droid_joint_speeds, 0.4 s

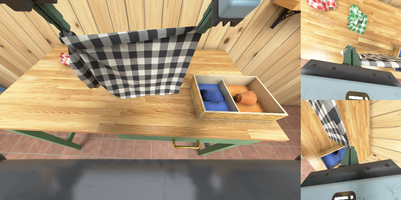R joints 146 36 -79 111 -96 97 -17, 522 -142 1136, 57 0 -82, 82 0 57, 3. L joints 147 49 -80 109 -88 99 61, 518 233 1138, 47 0 -88, 1 -100 0, 2. Torso joints 353. Base. Head 0 55. Camera 204 0 1243, 57 0 -82, 0 -100 0

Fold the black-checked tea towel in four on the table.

[0.02, -0.01, 0.01, 0.03, 0.02, 0.02, 0.04, 0.97, 0.01, 0.04, 0.02, 0.04, 0.02, 0.01, 0.01, 0.97, 0.000, -0.030, 0.013, -0.002, 0.00, 0.00]
